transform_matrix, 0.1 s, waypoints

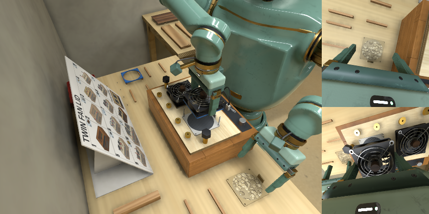R 451 43 200, 0 0 -100, -33 -94 0, 91. L 471 261 86, 46 -16 -87, -33 -94 0, 107. Base. Camera 843 323 660, -44 -55 -71, -74 67 -6
right matrix: 0.943 -0.334 0.000 0.451 -0.334 -0.943 -0.003 0.043 0.001 0.003 -1.000 0.200; gripper: 0.091
left matrix: 0.822 -0.333 0.461 0.471 -0.290 -0.943 -0.164 0.261 0.489 0.001 -0.872 0.086; gripper: 0.107
base: 0.000 0.000 0.000

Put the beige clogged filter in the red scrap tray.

right matrix: 0.945 -0.327 0.002 0.456 -0.327 -0.945 -0.001 0.048 0.002 0.000 -1.000 0.177; gripper: 0.081
left matrix: 0.820 -0.331 0.467 0.471 -0.286 -0.943 -0.168 0.263 0.496 0.004 -0.868 0.059
